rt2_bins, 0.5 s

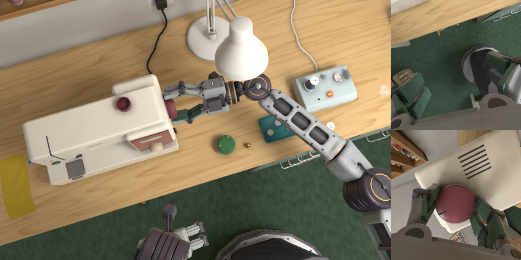R 770 179 240, 11 99 -11, -67 0 -74, 70. L 430 270 323, 0 0 -100, 0 -100 0, 112. Camera 495 183 1201, 19 -4 -98, -29 -96 -2

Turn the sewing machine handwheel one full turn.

0 128 128 128 128 113 128 118 128 128 128 128 128 128 0
